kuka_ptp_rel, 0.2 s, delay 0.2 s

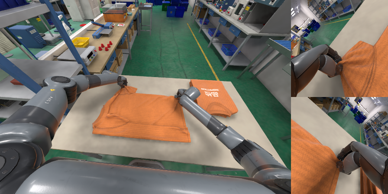R joints 23 38 -40 87 18 -54 45, 632 -228 15, 1 -1 -100, 100 0 1, 0, tips 18 43 120, 24 57 123, 6 57 123, -13 55 121. L joints 66 42 -94 53 102 -21 -6, 731 260 17, 1 0 -100, -91 42 0, 0, tips 18 -43 120, 25 -60 123, 6 -60 123, -14 -58 121. Torso joints 714. Base. Head 5 52. Camera 124 6 662, 61 5 -79, 9 -100 0

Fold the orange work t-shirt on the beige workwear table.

R: PTP_REL {A1 -0.16, A2 0.07, A3 0.02, A4 0.12, A5 -0.05, A6 0.05, A7 0.03}
R: SET_thumb({thumb_x 0.0, thumb_y 1.9, thumb_z -1.1})
R: SET_index({index_x 0.0, index_y -1.3, index_z -0.5})
R: SET_middle({middle_x 0.0, middle_y -1.6, middle_z -0.5})
R: SET_ring({ring_x 0.1, ring_y -1.7, ring_z 0.0})
L: PTP_REL {A1 0.03, A2 0.03, A3 -0.05, A4 0.07, A5 -0.04, A6 0.03, A7 0.08}
L: SET_thumb({thumb_x 0.0, thumb_y -1.6, thumb_z -0.3})
L: SET_middle({middle_x 0.0, middle_y 1.7, middle_z -0.2})
L: SET_ring({ring_x 0.1, ring_y 1.4, ring_z 0.0})
SET_base({forward -0.1, left 0.0, turn_left 0.04})
